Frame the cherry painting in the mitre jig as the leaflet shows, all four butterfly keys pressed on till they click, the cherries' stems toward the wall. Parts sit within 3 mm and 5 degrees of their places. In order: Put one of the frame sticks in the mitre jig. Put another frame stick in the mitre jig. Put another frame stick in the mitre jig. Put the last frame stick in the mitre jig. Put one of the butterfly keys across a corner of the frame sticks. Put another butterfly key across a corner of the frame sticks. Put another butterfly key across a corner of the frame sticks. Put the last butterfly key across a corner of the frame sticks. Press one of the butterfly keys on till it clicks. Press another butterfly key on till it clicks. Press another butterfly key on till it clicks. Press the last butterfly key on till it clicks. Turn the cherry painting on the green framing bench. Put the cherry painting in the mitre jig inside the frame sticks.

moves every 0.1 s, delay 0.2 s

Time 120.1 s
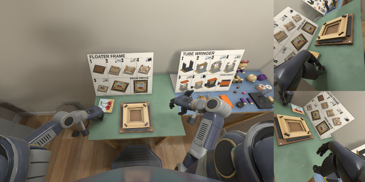C558 R562647314500600500439501579038t515520624i524573625m507573625r490540566l479539559e550629235 L446667309502600502431502427000t515462625i516444626m507456565r490459558l478459553e388593228

L537482489e503507507
L544491487500499500500e507515513
L546496487500498500500e509520518
L547499486500498500500e514525518
L545501486500498500500e517526519
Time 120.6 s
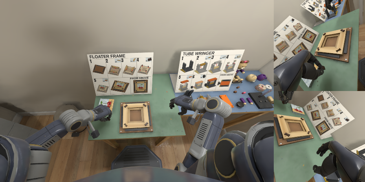C558 R562646314500600500439501579038t515520624i524573625m507573625r490540566l479539559e550629235 L463656304502600502434503425000t515462625i516444626m507456564r490458557l478459552e388594231

L541506487500498500500e518523521
L536510489501498500500e519522516
L524512493
L511511496e507507506
L503507498500500500500
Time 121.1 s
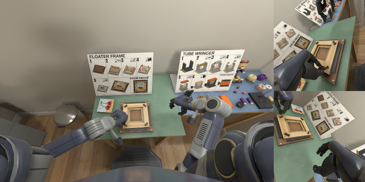C558 R562646314500600500439501579038t515520624i524573625m507573625r490540566l479539559e550629235 L485660298502600502436503423000t515462625i516444626m507456564r490458557l478459552e397607240

hold
hold
hold
L500500499500500501500
L500500500
L499501500500499501500
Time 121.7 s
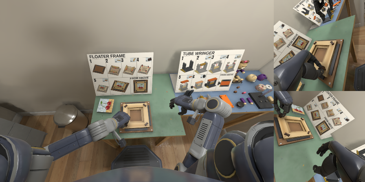C558 R562646314500600500439501579038t515520624i524573625m507573625r490540566l479539559e550629235 L487662298501600502437503423000t515462625i516444626m507456564r490458557l478459552e398609242

hold
hold
L500500499
hold
hold
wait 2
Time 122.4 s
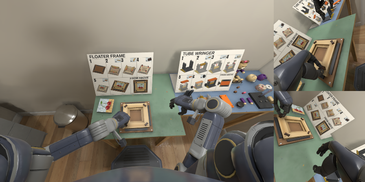C558 R562646314500600500439501579038t515520624i524573625m507573625r490540566l479539559e550629235 L486663298500600502437502422000t515462625i516444626m507456564r490458557l478459552e399610242

L500500499
L501501499
hold
L500501499
L500502499
L500502499
L500501499
hold
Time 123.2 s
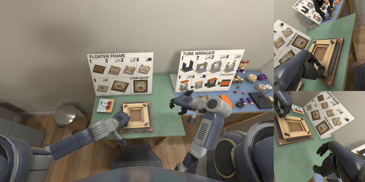C558 R562646314500600500439501579038t515520624i524573625m507573625r490540566l479539559e550629235 L486664298500600502437502422000t515462625i516444626m507456564r490458557l478459552e399610242

hold
L500500499t501496499i501504499
Lt500501500i500501500
Lt500502500i500499500
Lt500503500i500497500
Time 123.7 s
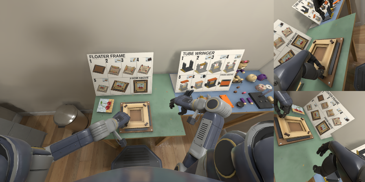C558 R562646314500600500439501579038t515520624i524573625m507573625r490540566l479539559e550629235 L486664298500600502437502422000t515462625i516443626m507456564r490458557l478459552e399610242

Lt500503500i499496500
Lt500507499i499493499m500500502r500500502l500500502
Lt500505500i499495500l501502503
Li500497500m500501507r500501506l500501505
Lr500501504
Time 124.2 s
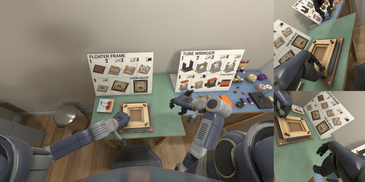C558 R562646314500600500439501579038t515520624i524573625m507573625r490540566l479539559e550629235 L486664298500600502437502422006t515468624i515438626m507456565r490458558l478459553e399610242

Lm500499504r500500504l500500503
Lm500500502r500500502
Lm499500502r500500502l500500502
L500498499m499500502
L500494499m500500502r500500502
L500490499r500501501l501500501
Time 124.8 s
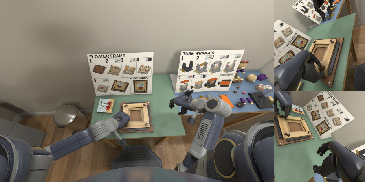C558 R562646314500600500439501579038t515520624i524573625m507573625r490540566l479539559e550629235 L486664298500600502437502422009t514470625i515436626m507457572r490459564l478461558e399610242

L500488499m500500501r500501501
L500489499
L501491499
L500495499
L500498499
